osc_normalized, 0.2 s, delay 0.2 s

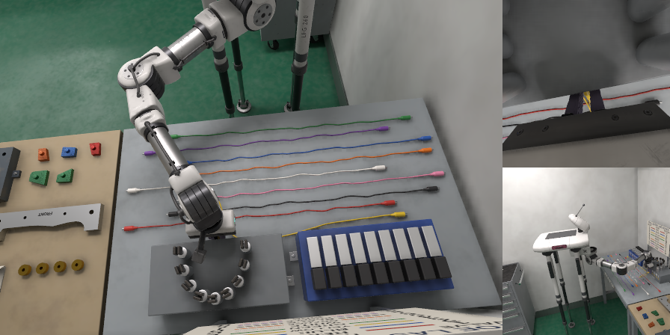R 829 -42 50, 14 3 -99, 18 -98 0, 13. Base. Camera 945 106 824, -38 -10 -92, -10 99 -6

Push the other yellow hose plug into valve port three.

[-0.003, -0.002, 0.005, 0.000, 0.000, 0.000, 0.49, 0.000, 0.000, 0.000]
